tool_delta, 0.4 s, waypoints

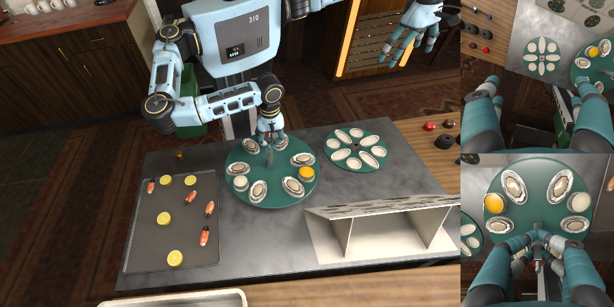R 51 604 535, 0 100 0, -100 0 -6, 0, tips 19 -3 129, 19 6 130, -19 12 130, -19 -9 130. L 451 396 641, 0 100 0, -92 0 -39, 112, tips 19 66 131, 19 -66 131, -19 -66 131, -19 66 131. Base. Camera 824, -12 77 63, 99 15 0

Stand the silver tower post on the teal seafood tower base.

R500500501500500500540t500475503i500522501m500521500r500477501 L500500500
